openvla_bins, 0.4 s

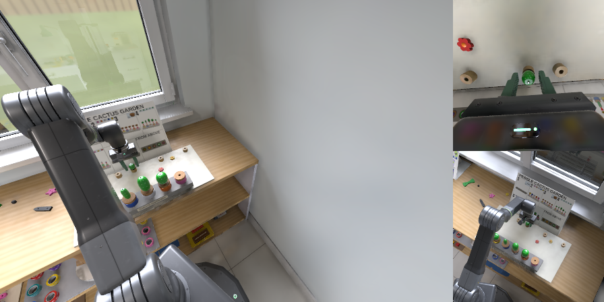R -488 78 873, 0 73 68, -85 36 -39, 43. Base. Camera 702, 0 -73 -69

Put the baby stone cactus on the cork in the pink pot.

129 128 128 128 128 128 37 128 128 128
